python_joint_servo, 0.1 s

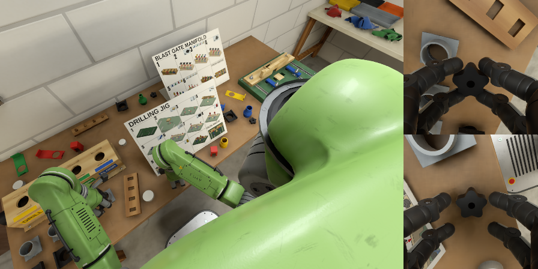R joints -22 -36 45 92 136 126 -2, 333 -96 46, 0 0 -100, -94 35 0, 37, tips 19 -27 146, 18 26 146, -18 26 147, -18 -26 147. L joints -2 -22 41 95 115 154 129, 401 184 114, 0 0 -100, -98 -21 0, 15, tips 19 15 146, 18 -16 147, -18 -13 146, -18 13 145. Torso joints 846. Base. Camera 84 -41 816, 40 -31 -86, -61 -79 0
right.servo_j([-0.382, -0.621, 0.786, 1.597, 2.365, 2.200, -0.033])
right.gripper.move(0.037)
right.move_thumb(0.019, -0.027, 0.146)
right.move_index(0.018, 0.026, 0.146)
right.move_middle(-0.018, 0.026, 0.147)
right.move_ring(-0.018, -0.026, 0.147)
left.servo_j([-0.042, -0.378, 0.721, 1.665, 2.003, 2.688, 2.259])
left.gripper.move(0.015)
left.move_thumb(0.019, 0.015, 0.146)
left.move_index(0.018, -0.016, 0.147)
left.move_middle(-0.018, -0.013, 0.146)
left.move_ring(-0.018, 0.013, 0.145)
torso.move(0.846)
base.move(0.000, 0.000, 0.000)

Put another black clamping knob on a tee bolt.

right.servo_j([-0.382, -0.620, 0.780, 1.597, 2.370, 2.192, -0.028])
right.move_index(0.018, 0.026, 0.147)
right.move_middle(-0.018, 0.027, 0.147)
right.move_ring(-0.018, -0.026, 0.146)
left.servo_j([-0.042, -0.380, 0.723, 1.665, 2.001, 2.690, 2.258])
left.gripper.move(0.000)
left.move_thumb(0.018, 0.004, 0.142)
left.move_index(0.018, -0.001, 0.141)
left.move_middle(-0.018, -0.001, 0.141)
left.move_ring(-0.018, 0.003, 0.141)
